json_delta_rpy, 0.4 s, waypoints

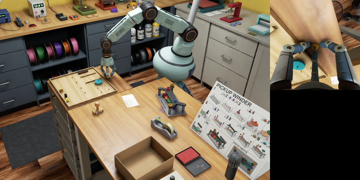R -437 -453 824, 2 1 -100, 100 3 2, 33, tips 0 -24 146, 21 12 147, -21 12 147. Base. Camera 532 -1816 1824, -40 73 -56, 87 49 1

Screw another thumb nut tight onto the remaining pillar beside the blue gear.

{"arm": {"position": {"x": -0.5, "y": -0.3, "z": -6.3}, "rotation": {"roll": -0.1, "pitch": 0.1, "yaw": 0.0}, "thumb": {"thumb_x": 0.0, "thumb_y": 0.2, "thumb_z": 0.0}, "index": {"index_x": -0.5, "index_y": 0.4, "index_z": -0.1}, "middle": {"middle_x": 0.5, "middle_y": 0.1, "middle_z": -0.1}}}
